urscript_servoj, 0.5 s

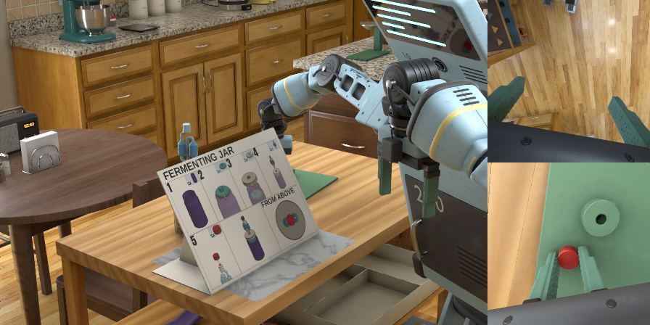R joints 55 106 -103 52 -35 57 52, 41 -846 24, 0 0 -100, -82 58 0, 26. L joints 120 38 -64 116 119 -115 88, 328 161 354, 0 0 -100, 0 100 0, 110. Torso joints 490. Base. Camera 1149 1202 886, -42 -85 -33, -89 45 -3
servoj([0.9673, 1.8552, -1.7930, 0.9030, -0.6080, 1.0024, 0.9007]) # right
rq_move(195) # right
servoj([2.0896, 0.6548, -1.1099, 2.0299, 2.0807, -2.0016, 1.5418]) # left
rq_move(0) # left
set_torso([0.490])
set_base([0.000, 0.000, 0.0000])

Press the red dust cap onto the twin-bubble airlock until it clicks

servoj([0.9617, 1.9352, -1.6765, 0.9485, -0.7054, 1.0783, 0.9497]) # right
rq_move(255) # right
servoj([2.0953, 0.6527, -1.1076, 2.0285, 2.0836, -2.0039, 1.5445]) # left
set_torso([0.489])
set_base([0.000, 0.000, -0.0001])
